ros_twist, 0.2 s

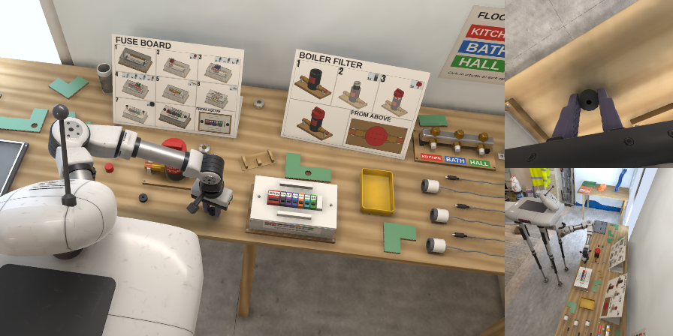R 594 -156 876, 0 0 -100, 26 96 0, 25. Base. Camera -155 -299 2237, 56 3 -83, 12 -99 5

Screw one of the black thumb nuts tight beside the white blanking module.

twist: {linear: {x: 0.000, y: -0.005, z: 0.180}, angular: {x: 0.00, y: 0.00, z: 0.02}}
gripper: {position: 0.000}
cmd_vel: {linear: {x: 0.000, y: 0.000}, angular: {z: 0.00}}
